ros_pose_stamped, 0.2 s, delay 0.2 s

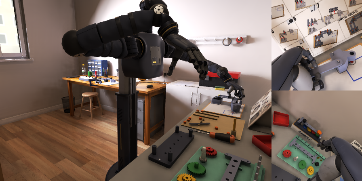R 448 -377 314, 0 0 -100, 100 0 0, 96, tips 15 -12 123, 21 106 124, 4 106 125, -13 107 122, -28 104 102. L 548 348 65, 3 -23 -97, -100 1 -4, 6, tips 18 -31 107, 18 -61 108, 6 -45 63, -10 -43 56, -22 -41 51. Base. Camera 646 -942 388, -57 79 -22, 81 59 0
right_pose: {position: {x: 0.4476, y: -0.3766, z: 0.3141}, orientation: {x: -0.707, y: -0.707, z: 0.000, w: 0.001}}
right_gripper: {position: 0.0960}
right_thumb: {thumb_x: 0.0150, thumb_y: -0.0120, thumb_z: 0.1231}
right_index: {index_x: 0.0211, index_y: 0.1057, index_z: 0.1242}
right_middle: {middle_x: 0.0040, middle_y: 0.1062, middle_z: 0.1253}
right_ring: {ring_x: -0.0125, ring_y: 0.1067, ring_z: 0.1216}
right_little: {little_x: -0.0281, little_y: 0.1044, little_z: 0.1022}
left_pose: {position: {x: 0.5483, y: 0.3484, z: 0.0647}, orientation: {x: 0.698, y: -0.706, z: 0.094, w: 0.069}}
left_gripper: {position: 0.0065}
left_thumb: {thumb_x: 0.0178, thumb_y: -0.0314, thumb_z: 0.1067}
left_index: {index_x: 0.0184, index_y: -0.0607, index_z: 0.1085}
left_middle: {middle_x: 0.0063, middle_y: -0.0451, middle_z: 0.0625}
left_ring: {ring_x: -0.0099, ring_y: -0.0426, ring_z: 0.0560}
left_little: {little_x: -0.0217, little_y: -0.0414, little_z: 0.0507}
base: {forward: 0.0000, left: 0.0000, turn_left: 0.000}

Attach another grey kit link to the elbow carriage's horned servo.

right_pose: {position: {x: 0.4476, y: -0.3765, z: 0.3142}, orientation: {x: -0.707, y: -0.707, z: 0.000, w: 0.000}}
right_thumb: {thumb_x: 0.0149, thumb_y: -0.0119, thumb_z: 0.1231}
left_pose: {position: {x: 0.5481, y: 0.3475, z: 0.0586}, orientation: {x: 0.695, y: -0.703, z: 0.123, w: 0.090}}
left_gripper: {position: 0.0000}
left_thumb: {thumb_x: 0.0177, thumb_y: -0.0342, thumb_z: 0.1046}
left_index: {index_x: 0.0193, index_y: -0.0551, index_z: 0.1059}
left_middle: {middle_x: 0.0063, middle_y: -0.0448, middle_z: 0.0627}
left_ring: {ring_x: -0.0104, ring_y: -0.0421, ring_z: 0.0566}
left_little: {little_x: -0.0212, little_y: -0.0410, little_z: 0.0516}
